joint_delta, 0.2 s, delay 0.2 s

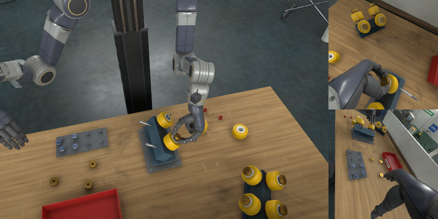R joints 69 44 -19 76 56 -113 -74, 389 -492 153, 0 1 -100, 71 70 0, 96, tips 15 -12 123, 21 106 124, 4 106 125, -13 107 122, -28 104 102. L joints -15 28 6 93 7 -98 73, 526 57 126, 0 -71 -70, -59 -57 58, 21, tips 15 -27 124, 24 -63 126, 6 -65 125, -10 -40 63, -21 -39 57. Torso joints 665. Base. Camera 1010 -122 870, -63 16 -76, 25 97 0

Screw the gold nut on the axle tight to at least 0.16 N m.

L529436496542570617331485t502483495i498511497m500508497r500500495l501499498 B500500500
